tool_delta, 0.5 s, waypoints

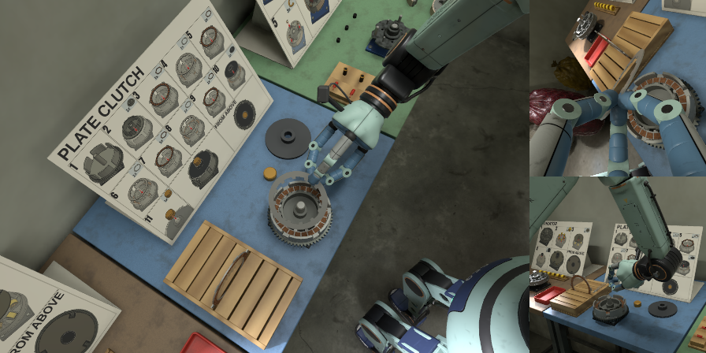R 58 587 259, -64 43 -64, 12 88 47, 0, tips 0 -8 147, 5 5 146, -6 5 146. Base. Camera 747, -5 91 41, 100 6 0

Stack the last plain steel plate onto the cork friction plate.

R479534503516525529502t500514492i486489490m514490489
